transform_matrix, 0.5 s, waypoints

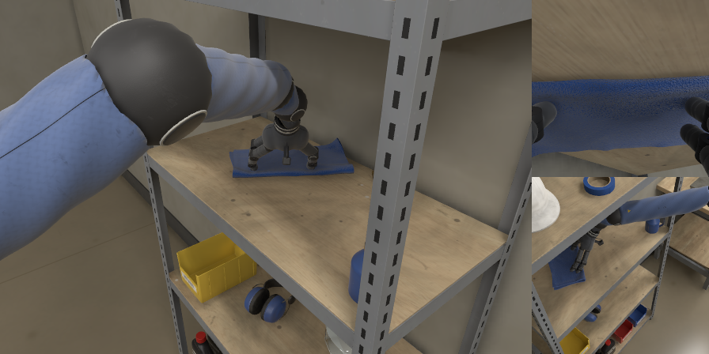R 968 -721 31, 55 11 -83, -10 99 7, 129, tips 0 -77 176, 15 75 178, -15 75 178. Camera -25 -826 557, 86 13 -50, 14 -99 -2
matrix: -0.832 -0.101 0.546 0.968 -0.047 0.993 0.112 -0.721 -0.553 0.068 -0.830 0.031; gripper: 0.129; thumb: 0.000 -0.077 0.176; index: 0.015 0.075 0.178; middle: -0.015 0.075 0.178

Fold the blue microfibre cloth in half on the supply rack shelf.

matrix: -0.832 -0.101 0.546 0.967 -0.046 0.993 0.113 -0.717 -0.553 0.069 -0.830 0.027; gripper: 0.130; thumb: 0.000 -0.077 0.177
